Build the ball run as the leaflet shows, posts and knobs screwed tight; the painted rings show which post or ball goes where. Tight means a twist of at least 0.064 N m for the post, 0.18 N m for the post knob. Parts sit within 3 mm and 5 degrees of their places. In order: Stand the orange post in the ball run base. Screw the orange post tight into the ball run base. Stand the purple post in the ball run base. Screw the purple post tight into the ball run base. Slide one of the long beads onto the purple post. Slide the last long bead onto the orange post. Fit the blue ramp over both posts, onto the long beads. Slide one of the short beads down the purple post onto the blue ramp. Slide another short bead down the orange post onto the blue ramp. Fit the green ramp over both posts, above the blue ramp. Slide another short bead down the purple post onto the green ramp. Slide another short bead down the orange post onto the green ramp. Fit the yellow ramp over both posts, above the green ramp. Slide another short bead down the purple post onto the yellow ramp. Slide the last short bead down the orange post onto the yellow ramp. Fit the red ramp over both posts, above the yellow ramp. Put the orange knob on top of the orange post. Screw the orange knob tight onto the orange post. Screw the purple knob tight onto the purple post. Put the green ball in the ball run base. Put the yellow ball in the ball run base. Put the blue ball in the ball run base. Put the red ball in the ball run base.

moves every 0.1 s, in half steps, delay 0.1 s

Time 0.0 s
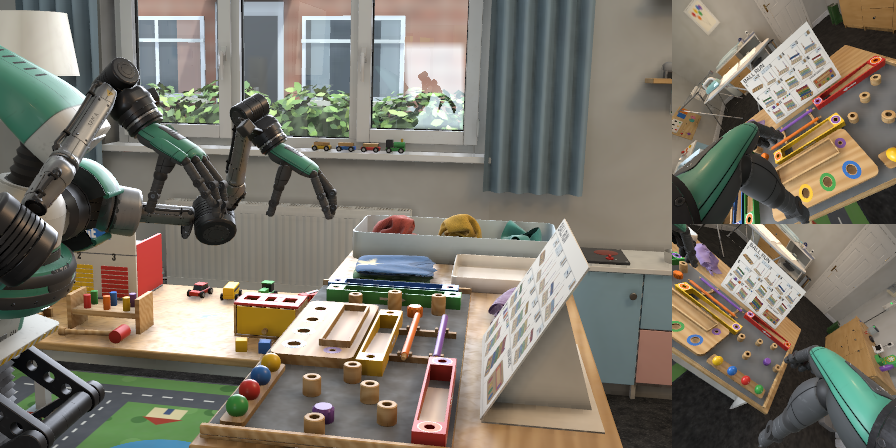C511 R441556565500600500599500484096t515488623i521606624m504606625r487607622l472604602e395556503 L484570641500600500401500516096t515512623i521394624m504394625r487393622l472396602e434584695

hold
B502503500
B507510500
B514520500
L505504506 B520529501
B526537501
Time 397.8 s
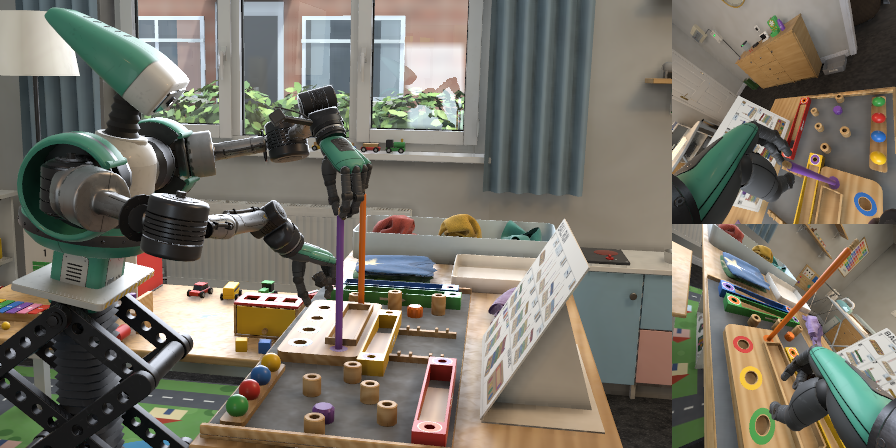C511 R492616651511599509580485558021t515522624i515572625m506544574r490540566l479539559e440561554 L504563616501600501445500583025t513472624i524430625m506434624r490459559l478459552e475542718

R480482460517508520500 L512458564491480508500i500501500r500500502l501501505
R477482453518508523500 L518472586488474513500t501501500
R477480450519510524500 L518478593486472515500r500500502e485498566
R475480446521510526500 L517482595486472515500r500500502e481498568
R476480445522510527500 L515480594486474515500r500500502e478502566
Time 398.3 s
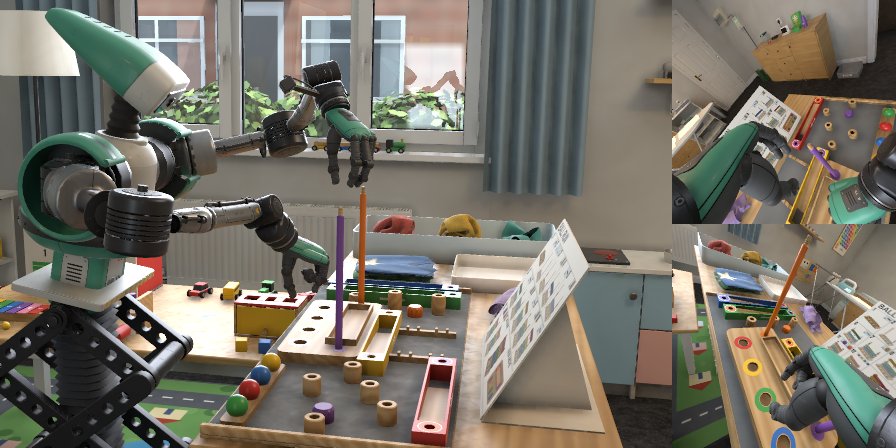C511 R485609639493596526587493549021t515522624i515572625m506544574r490540566l479539559e424556541 L506551634492599490429501570036t515479625i524428625m506427625r490459564l479461559e471540735

R481484446525510524500 L519484592485474516500r500500502e479508559
R488484446526512519500 L520486590484474515500e474508558
R494492448528514516500 L520498590481478516500r500501501e469518562
R503492450530514513500 L517504590476484515500
R505496449532514511500 L517514590474486515500
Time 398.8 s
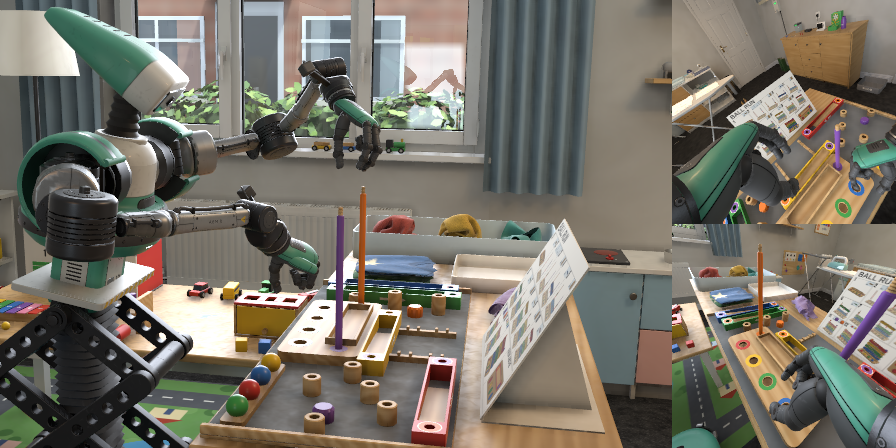C511 R480604625482585550592498538021t515522624i515572625m506544574r490540566l479539559e407556533 L510547657483594471415501553036t515479625i524428625m506427625r490460566l479461559e462545754

R507496448532514511500 L519516589474486515500
R508496449530516510500 L519514589472486514500
R506496452530516510500 L519512589472486514500
R505494454530514510500 L519512589472486514500
R507494453532514511500 L520514587474486515500
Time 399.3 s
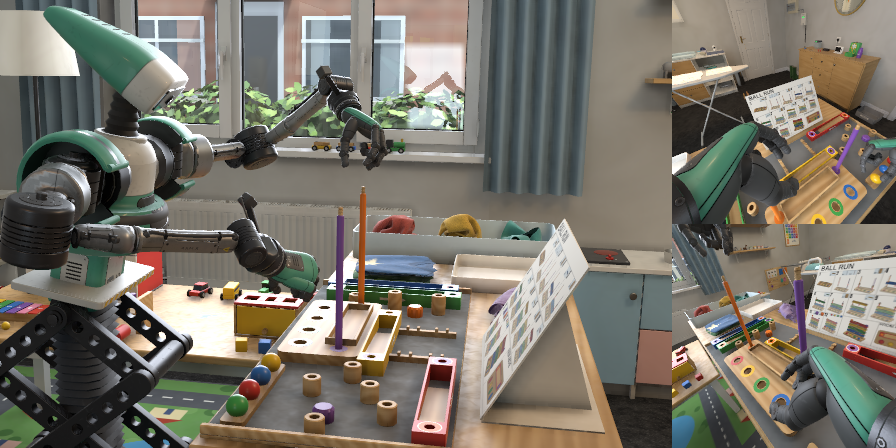C511 R481601613483568572597497525021t515522624i515572625m506544574r490540566l479539559e396558531 L513549677478583449409502542036t515479625i524428625m506427625r490460566l479461559e451552767

R515496459532514511500 L519524574472486514500
R525498466533512510500 L517534558470488513500
R537500480532510507500 L513544540470490510500
R548502493532510504500 L510554527468490509500
R547502500528508503500e515544506 L507556520468490509500
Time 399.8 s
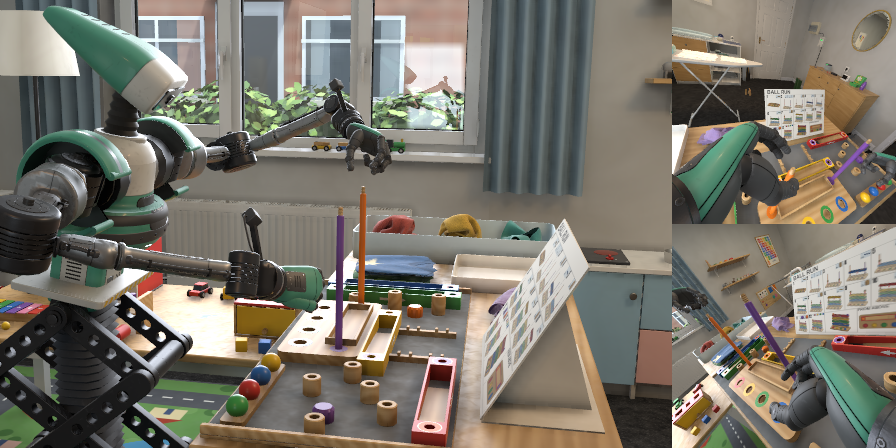C511 R486599604488543590599499513021t515522624i515572625m506544574r490540566l479539559e392560530 L517554693477564427405501531036t515479625i524428625m506427625r490460566l479461559e437556777

R544500501525508504500e508558509 L506554519471492508500
R540502500523508502500e504558511 L506556519471492508500
R538500499523508502500e505550514 L507556520470490507500
R536504499522506501500e505546514 L507560520468490509500
R531504498519506502500e505542514 L508560519468490509500
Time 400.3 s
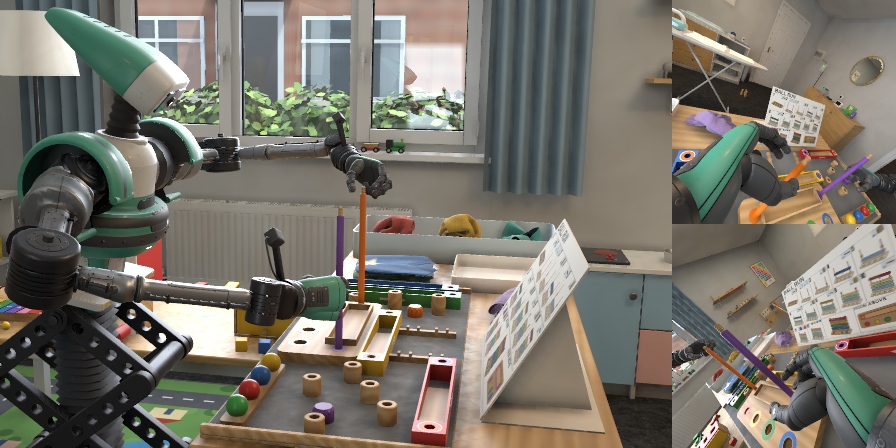C511 R497598603495519598600499506021t515522624i515572625m506544574r490540566l479539559e398576534 L518569698481537409402501521036t515479625i524428625m506427625r490460566l479461559e427558781

R523504500513504502500e500530510 L509552512475494506500
R516502499509504502500 L506538505485496504500e493524500
R510500503 L502530501490498503500e491534498
R508502503504502501500 L500532503492498504500e490532500
R508502503 L502530504492498501500e491524498
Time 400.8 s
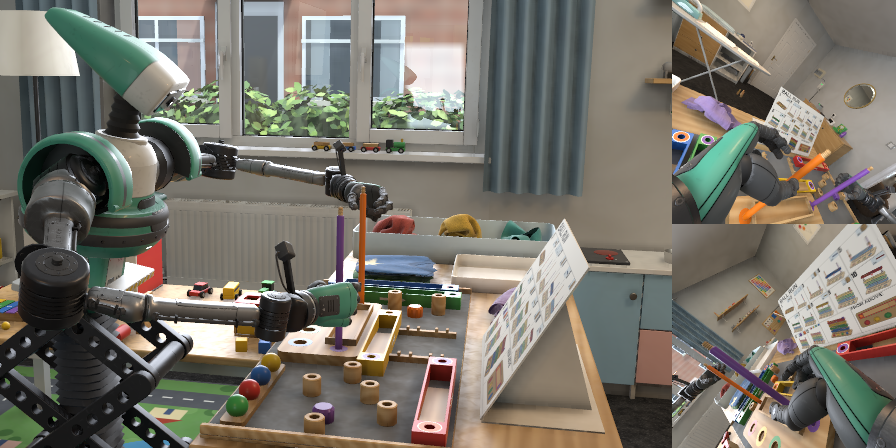C511 R502598603497510599600499503021t515522624i515572625m506544574r490540566l479539559e400580536 L519578699483521404401500517036t515479625i524428625m506427625r490460566l479461559e426564781

R509504502 L504528501492498501500e494522498
R510500500503500500500 L503528500492498501500e492522497
R509506502506502502500 L501552496488496503500e492548491
R513500500507502500500e494516505 L502570494483496502500e486574482
R512502501504502501500e492518507 L502570494483496502500e485574476
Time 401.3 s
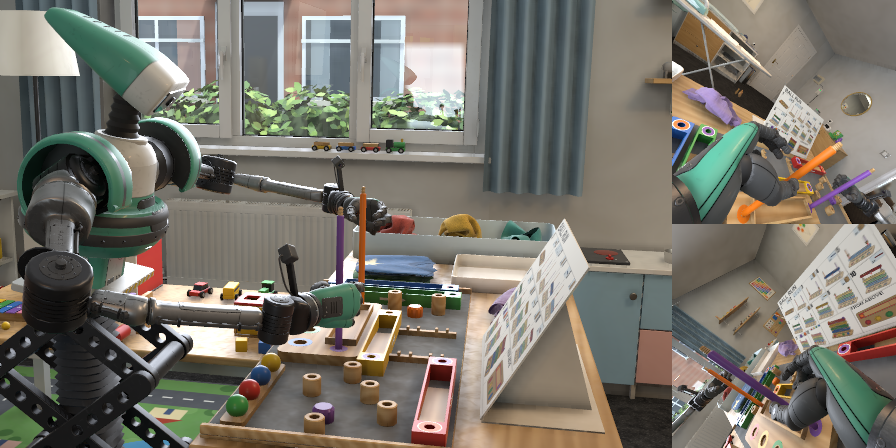C511 R503597603498506600600499502021t515522624i515572625m506544574r490540566l479539559e401582537 L519585698486513402401500515036t515479625i524428625m506427625r490460566l479461559e425573779

R510500503504500501500e492512504 L502548494489498502500e487552480
R504502501502500501500e492506501 L501526498494500501500
Re491502498
hold
R503502502 L503504500
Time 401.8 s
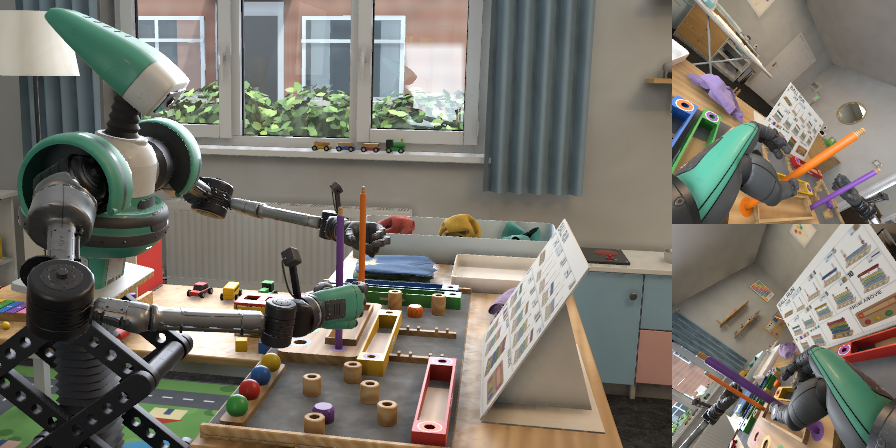C511 R504597602499504600600500501021t515522624i515572625m506544574r490540566l479539559e401586539 L519595697487504401401500513036t515479625i524428625m506427625r490460566l479461559e423586775

hold
hold
R502502507t500502500i500498500 Lt500498500i500502500m500501500
R504500511t500501500 L503504500t500495500i500505500m500505500
R502500517t501506499i501494499m500500499l500500499e490510503 L503504492e494508498
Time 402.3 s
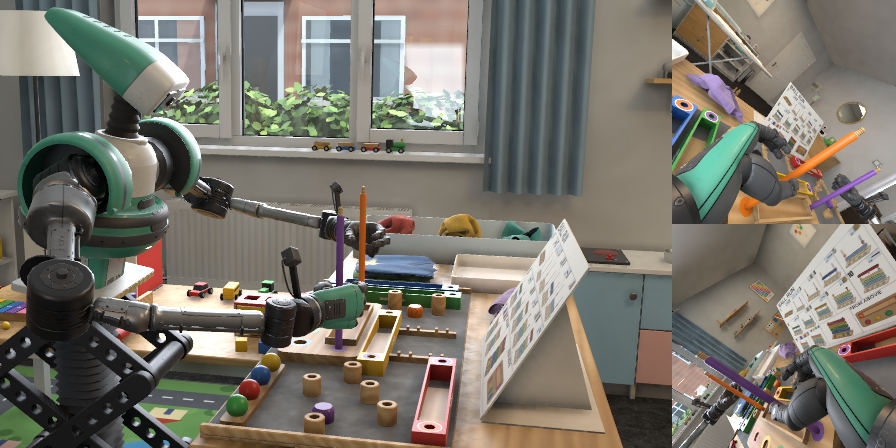C511 R504597603499504600600500501021t515522624i515572625m506544574r490540566l479539559e401585539 L518595697487504401401500513036t515478625i524428625m506427625r490460566l479461559e423586775

R502500521t500501500i500498500m500499500l501500500e489514504 L504506485t500498500i500501500m500501500e495514494
R501502526t500502500i500497500m500499500 L500506480t500493498i500503499m500502499r500500499l500500499e493516492
R502500527t500507499i500492498m500500498r500500499l500500499 L500506477t500499500i500501500m500501500r500499500l500499500e494518491
R501502528t500499500i500499500m500501500r500500501l500500501e492512504 L500506473499498502500e496520489
R501502528t500505499i500495499m500501500r500500499l500500499e491516506 L500508473r500500501l500500501e497520488
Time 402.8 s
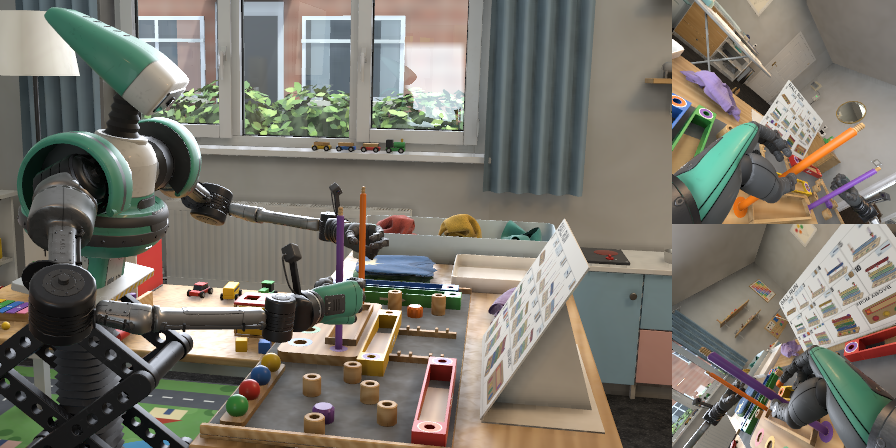C511 R504597608499504600600500501013t515527624i516566625m506543573r490540565l479539559e401588540 L518596692487504401401500513023t515471624i524434625m506432625r490460566l479461559e422591772

R502502527t499497501i499504501m500500502r500500501l500500501e491512506 L500506477e497516490
R502502524t500503500i500498500m500500501r500500499l500500499e492510504 L500506483e498512493
R501502518t500498501i500503501r500500501l500500501e490510503 L501506488e498508496
R502502514 L502506494e498506496
L501504498e497502500
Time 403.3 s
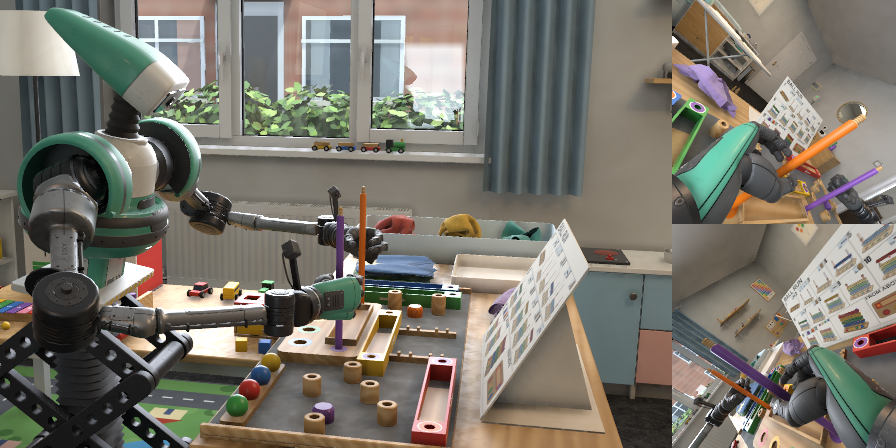C511 R504597614499504600600500501012t515528624i516566625m506543574r490540566l479539559e402592542 L517597686488503401401500512026t515473625i524433625m506432625r490460567l479461560e422596769

Le498498503
Rt500499500
hold
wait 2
Lt500494500i500505500m500504500
hold
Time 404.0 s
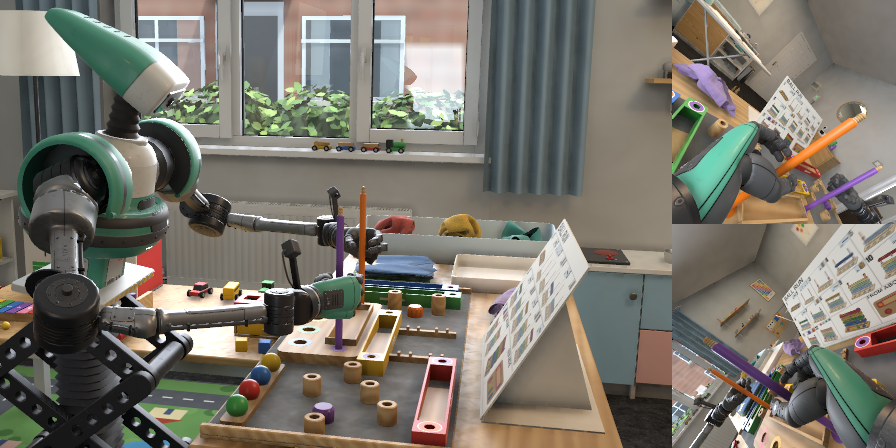C511 R504597615499504600600500501014t515526624i516567626m506544574r490540566l479539560e402592542 L517597686488503401401500512026t515473625i524433625m506432625r490460567l479461560e422597769

Lt500494500i500505500m500505500
Lt500495500i500505500m500505500
Lt500495500i500505500m500505500
Lt500499500i500506500m500505500
Lt500498499i500502499m500501500
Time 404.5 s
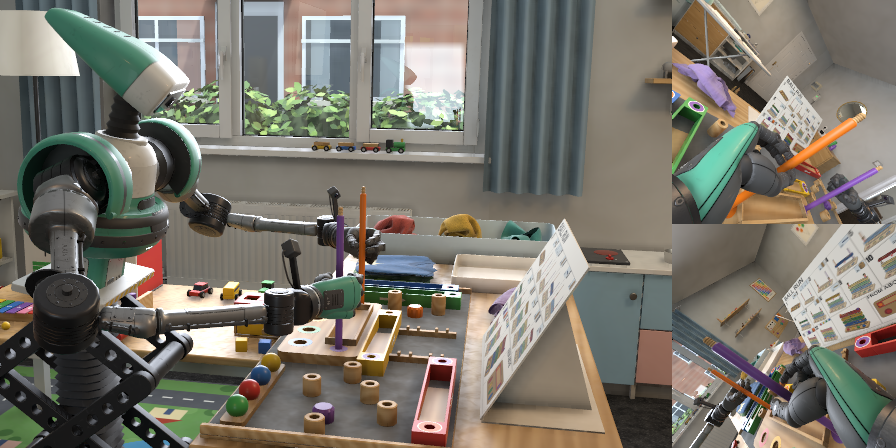C511 R504597615499504600600500501014t515526624i516567626m506544574r490540566l479539560e402592542 L517597686488503401401500512011t515466625i524440626m506440625r490460567l479461560e422597769

Lt501491497i499504498m500502498r500500499l500500499
Lt501484495i498506497m500505497r500500497l500500497
Lt502480493i498509497m500507497l501500497
Lt502482494r500500497
Lr500500497l501499497
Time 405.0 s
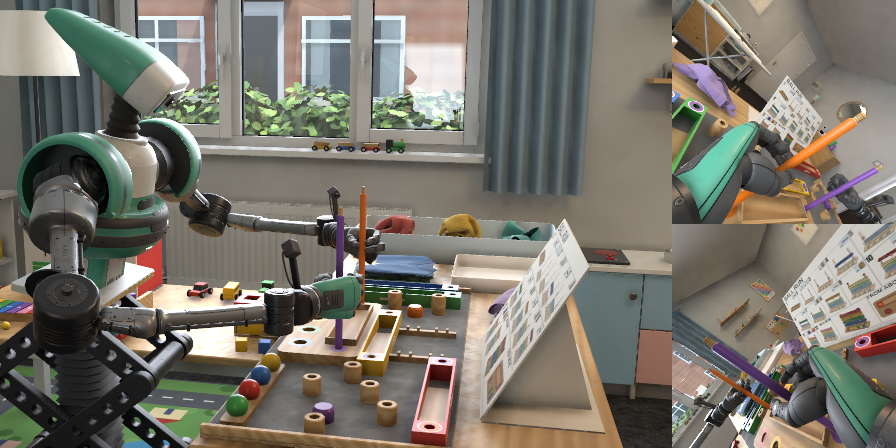C511 R504597615499504600600500501014t515526624i516567626m506544574r490540566l479539560e402592542 L517597686488503401401500512009t515465624i524441625m506441625r490460564l479461558e422597769

Lm499507497r500500497
Lr500500497l500500498
Lr500500497l500500498
hold
Lr500499497l500499498
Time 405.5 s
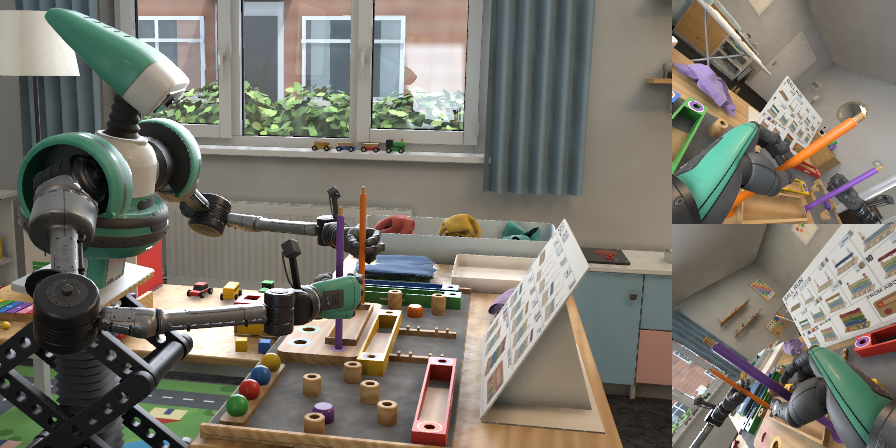C511 R504597615499504600600500501014t515526624i516567626m506544574r490540566l479539560e402592542 L517597686488503401401500512009t515465624i524441626m506441625r490460558l479460553e422597769

hold
hold
Lr500499499l500499499
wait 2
L504504501500506500500r499499499
L506504502500510500500
L506504502500512500500
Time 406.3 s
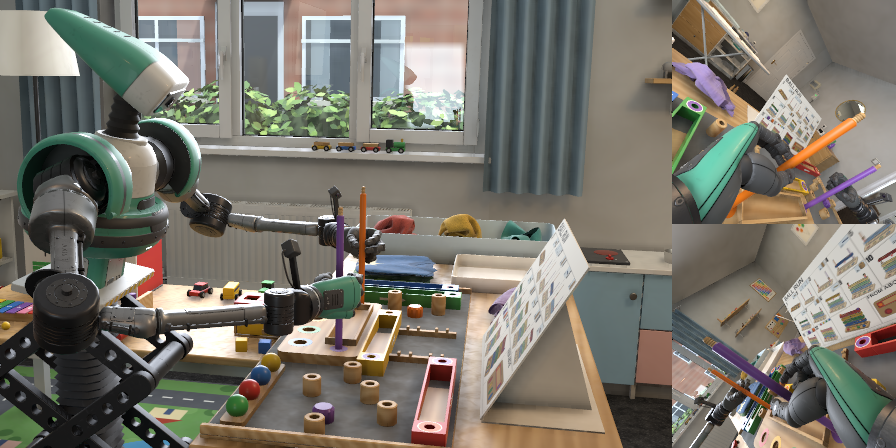C511 R504597615499504600600500501014t515526624i516567626m506544574r490540566l479539560e402592542 L517597686485503401401500515009t515465624i524441626m506441625r490458556l478459551e422597768

L506504502500512500500
L506504502500512500500
L506504502500512500500
L506504502500512500500
L506506502500512500500
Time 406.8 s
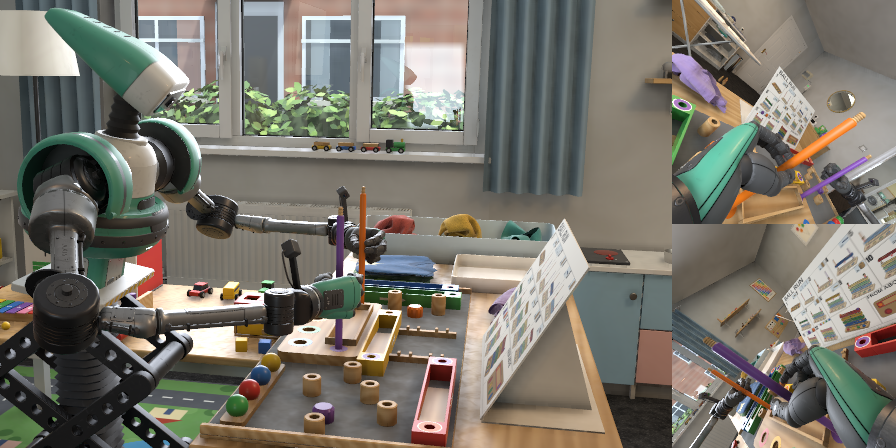C511 R504597615499504600600500501014t515526624i516567626m506544574r490540566l479539560e402592542 L517597686474503403403500526009t515465625i524442625m506441624r490458556l478459551e427597766

L506506502500512500500
L506504502502512501500
L508504503502512501500
L508504503499512502500
L508504503500512500500
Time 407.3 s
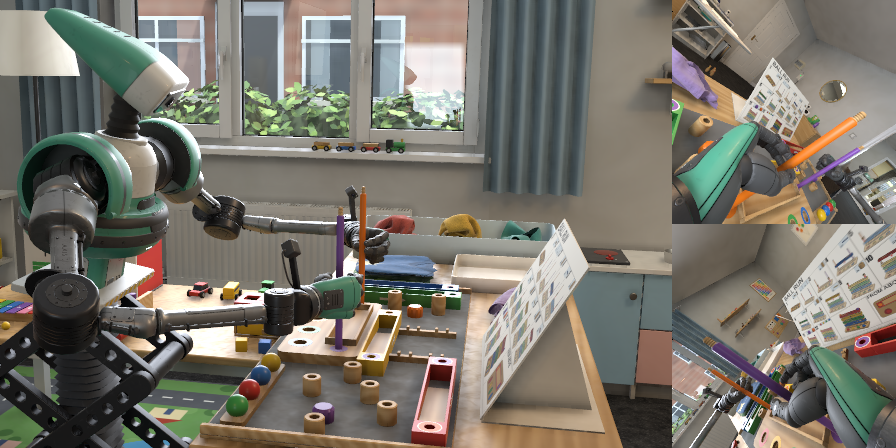C511 R504597615499504600600500501014t515526624i516567626m506544574r490540566l479539560e402592542 L517597686464504407407500536008t516465625i524442625m506441624r490458556l478459551e432597764

L508504503500512500500
L508504503500510500500
L508504503500510500500
L508504503500512500500t500482493r500499500
L508504503500512500500
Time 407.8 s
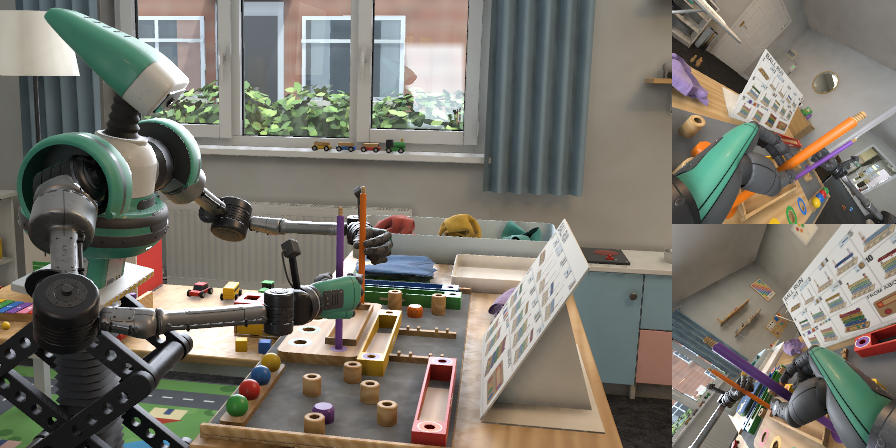C511 R504597615499504600600500501014t515526624i516567626m506544574r490540566l479539560e402592542 L517597685453504412412500547008t516465625i524442625m506442624r490458556l478459551e438598759

L508504503500510500500
hold
L506504505500504500500
L506504505500504500500
L506504505499504502500
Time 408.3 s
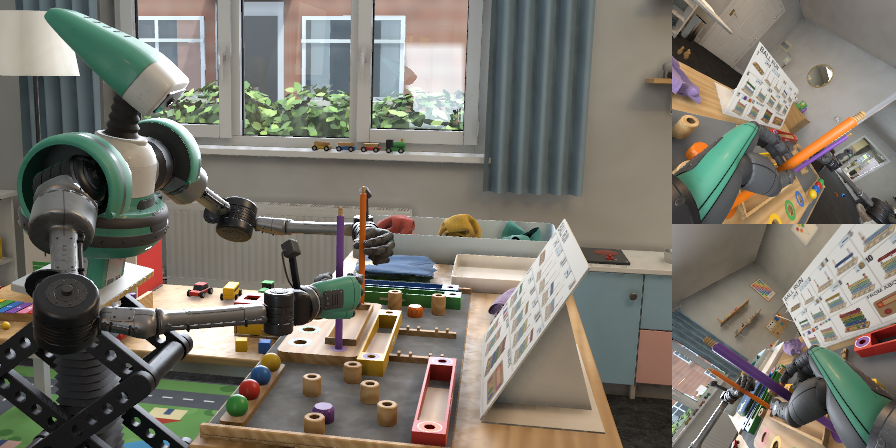C511 R504597615499504600600500501014t515526624i516567626m506544574r490540566l479539560e402592542 L518597685449504414414500552008t515465625i524442625m506442624r490457556l478459551e441597758

L506502505499504502500
L506504505500508500500
L508504503500510500500
L509504504500508500500
L508504506500506500500
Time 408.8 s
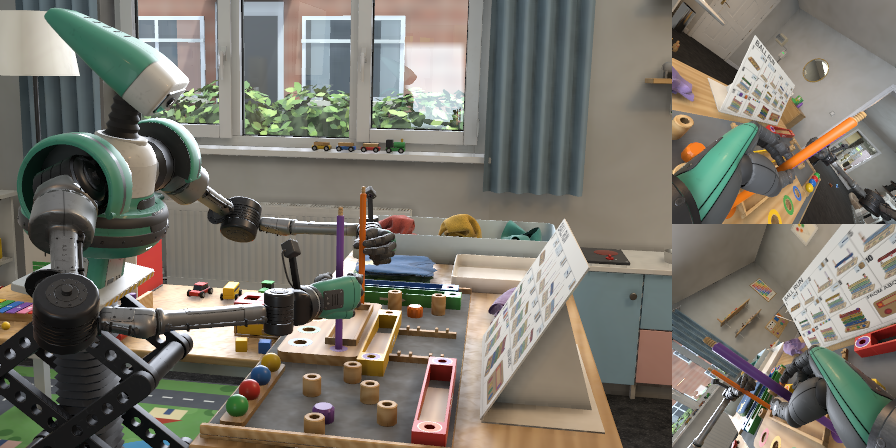C511 R504597614499504600600500501014t515526624i516567626m506544574r490540566l479539560e402592542 L517597685443504418418499557008t515465624i524443625m506442624r490457556l478459551e444597755

hold
L508504506500502500500
L508504506500504500500
L508504506500504500500
L509504504500506500500
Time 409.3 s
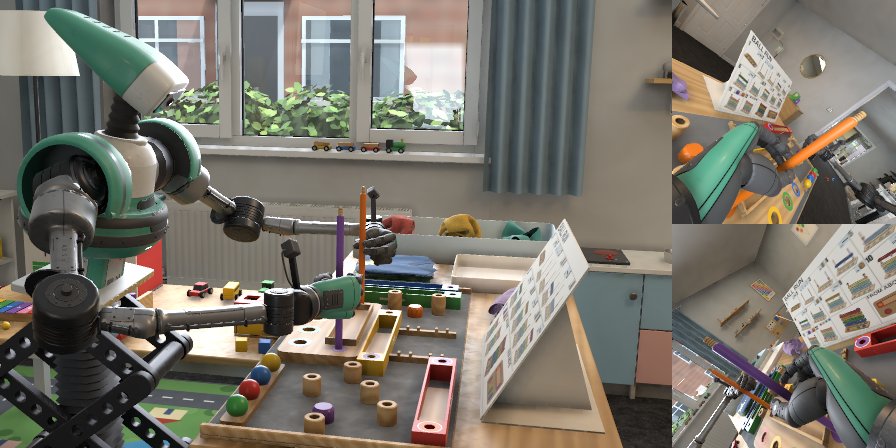C511 R504597614499504600600500501014t515526624i516567626m506544574r490540566l479539560e402592542 L517597685440504420420499560008t515465624i524442625m506442624r490457556l478459551e446596754

L509502504500510500500
L509502504499512502500
L509502504499512502500
hold
hold
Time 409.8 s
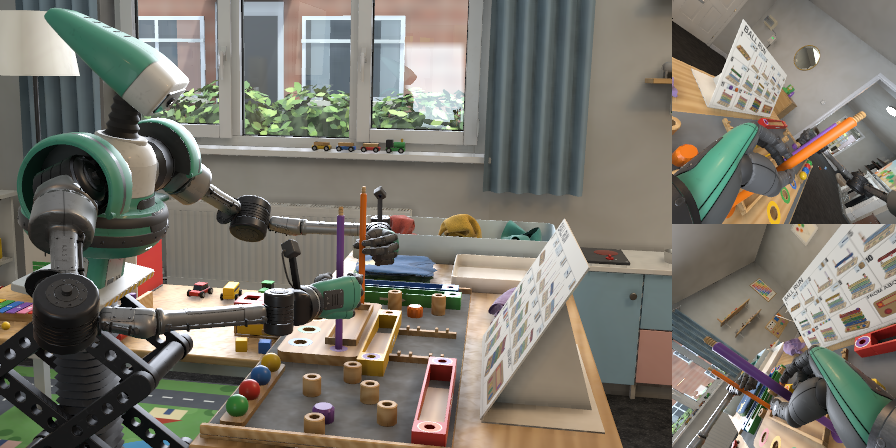C511 R504597614499504600600500501014t515526624i516567626m506544574r490540566l479539560e402592542 L517597685433503426426499567007t515464624i524443625m506442624r490457556l478459551e451595750

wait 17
Lm500505498
hold
hold
hold
L505504504
hold
hold
hold
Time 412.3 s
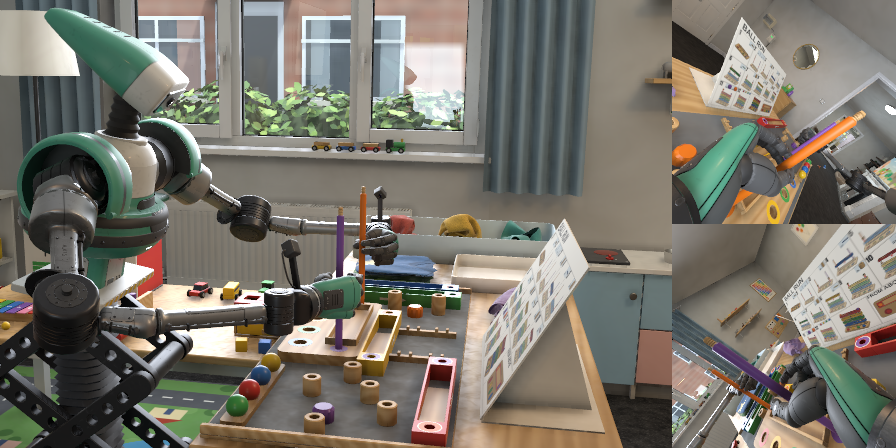C511 R504597615499504600600500501014t515526624i516567626m506544574r490540566l479539560e402592542 L517597685433503426426499567009t515465624i524442625m506441625r490457556l478459551e450595750

Lt500487496i499506498m500504499
Lt500495498i500502499m500502499
Lt500501500i500499500m500499500
Lt500501500i500499500
Lt500501500i500498500m500498500
Lt500502500i500498500m500498500
Lt500505500i500495500m500495500r500500501l500500501
Lt500506500i500494500m500495500r500501502
Lr500502506l501502505
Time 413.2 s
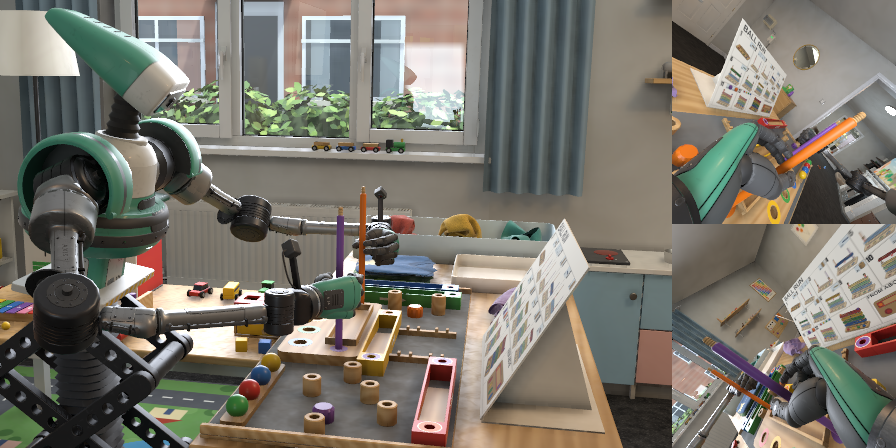C511 R504597615499504600600500501014t515526624i516567626m506544574r490540566l479539560e402592542 L517597685433503426426499567020t515470624i524436625m506435625r490457557l478458552e450595750

Lr500501504l500501503
Ll501503504
Lr500500502l501502503
hold
L505504504500496500500r500500502
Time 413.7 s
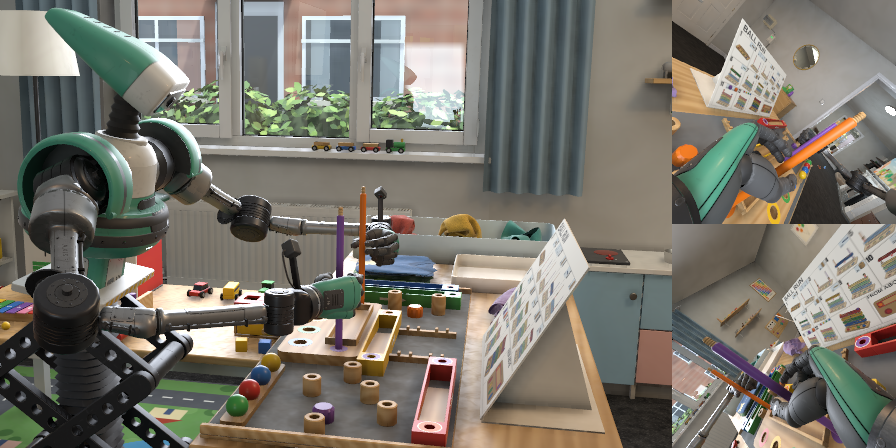C511 R504597615499504600600500501014t515526624i516567626m506544574r490540566l479539560e402592542 L517597685433503426426499567024t515472624i524434625m506434625r490459562l479462557e450595750

L507504508500490500500r500500502l500499501
L506504509498482499500r500500502
L502504507498474499500l500499501
L500504507500468500500r500501501
L500504507500466500500r500501501l500500501
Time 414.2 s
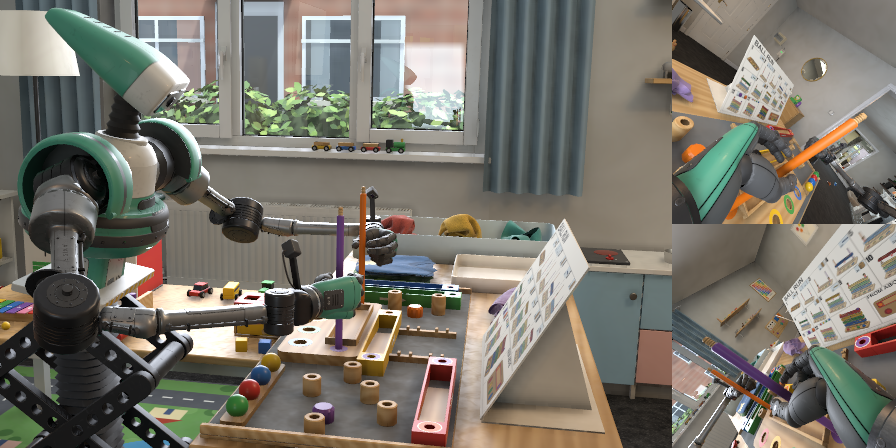C511 R504597615499504600600500501014t515526624i516567626m506544574r490540566l479539560e402592542 L518597686445503417417500555024t514473624i524434625m506434625r490459565l479461559e445597754

L500504507500466500500
L499504504500470500500
L501504506498476499500
L502504504498484499500
hold
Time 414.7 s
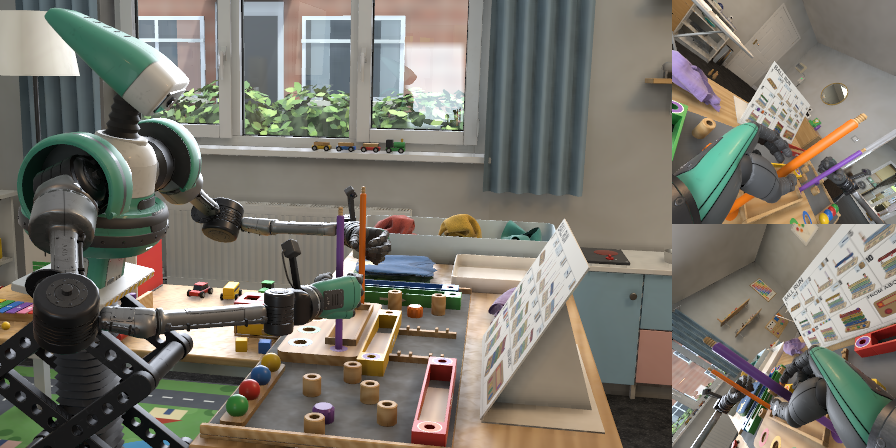C511 R504597615499504600600500501014t515526624i516567626m506544574r490540566l479539560e402592542 L518597687470504405405501530024t514473624i524434625m506434625r490460566l479461560e430599763

hold
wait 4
L503504500
L501504498
L500504497
hold
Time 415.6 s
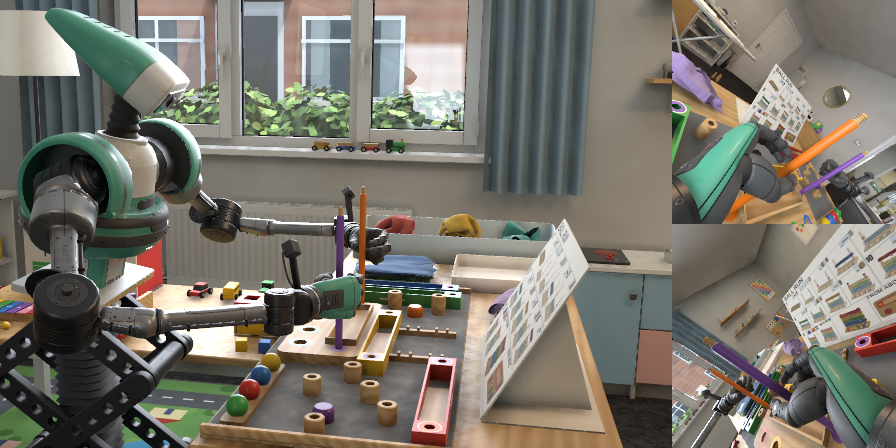C511 R504597615499504600600500501014t515526624i516567626m506544574r490540566l479539560e402592542 L518597686470504405405501530024t514473624i524434625m506434625r490460566l479461560e430599763

L500504500
hold
hold
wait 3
Lt500495500i500505500m500504500
hold
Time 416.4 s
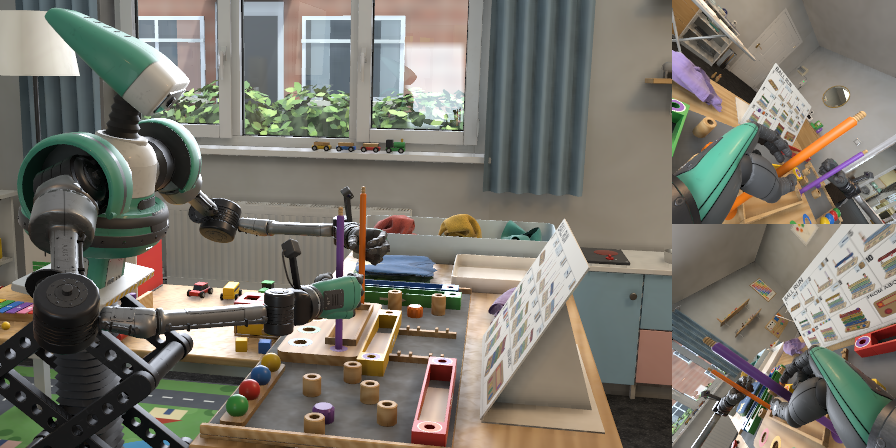C511 R504597615499504600600500501014t515526624i516567626m506544574r490540566l479539560e402592542 L518597686470504405405501530022t515472624i524435625m506435625r490460566l479461560e429599764

Lt500495500i500505500m500504500
Lt500496500i500505500m500504500
Lt500496500i500505500m500504500
Lt500501500i500505500m500504500
Li500501500m500505501
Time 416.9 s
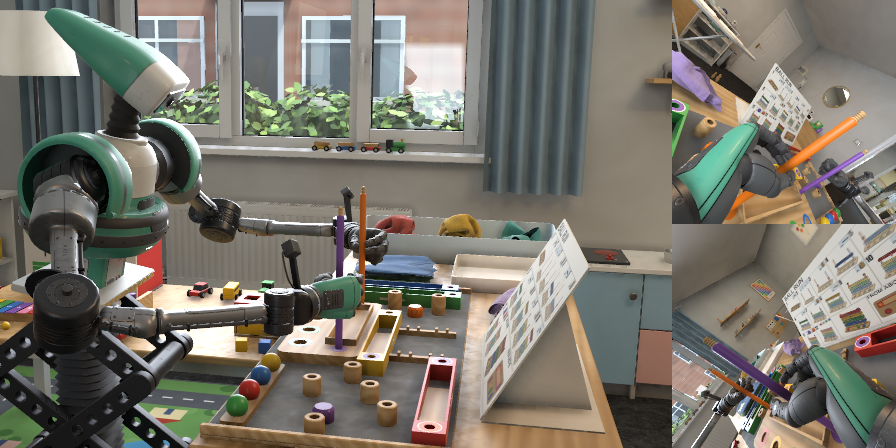C511 R504597615499504600600500501014t515526624i516567626m506544574r490540566l479539560e402592542 L518597686470504405405501530012t515468625i524442626m506441625r490460566l479461560e429599764

Lt501489497i499505498m500503498r500500499l500500499
Lt502479493i498509496m499506496r500500497l500500497
Lt503472489i497513495m499510494l501500497
Lt503474490r500500497
Lr500500497l501499497
Lt503476490
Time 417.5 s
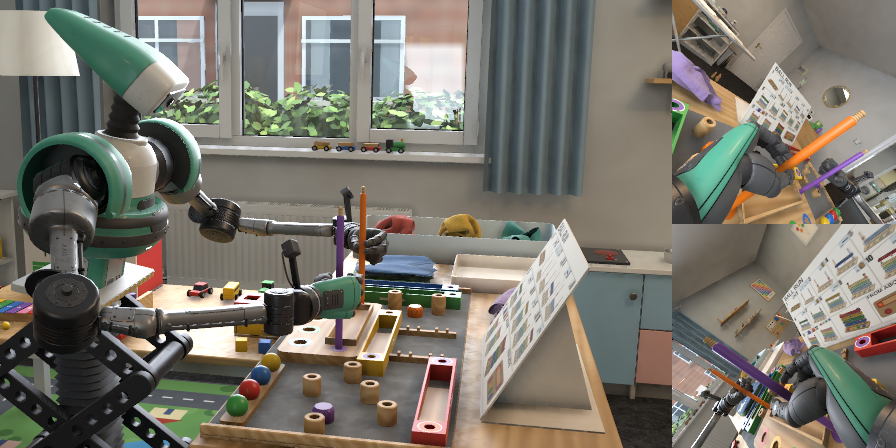C511 R504597615499504600600500501014t515526624i516567626m506544574r490540566l479539560e402592542 L517597685470504405405501530007t515465624i524442626m506442625r490460562l479461557e429599764

Lr500500497l500500498
Lr500499497l500500498
hold
hold
Lr500499498l500499499
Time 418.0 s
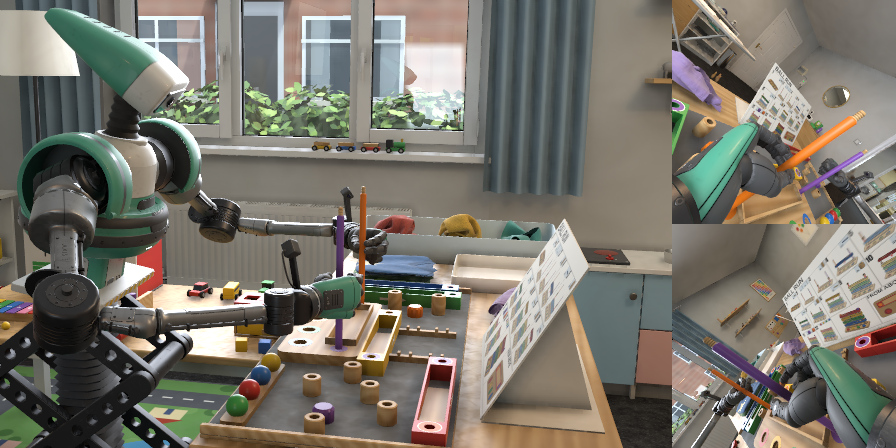C511 R504597615499504600600500501014t515526624i516567626m506544574r490540566l479539560e402592542 L517597685470504405405501530007t515465624i524442626m506442625r490459557l479460552e429599764

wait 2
L505504504500502500500r500499499l500499499
L505504504500506500500
L506504502500510500500
L506504502500510500500
L506502502500510500500e516490499
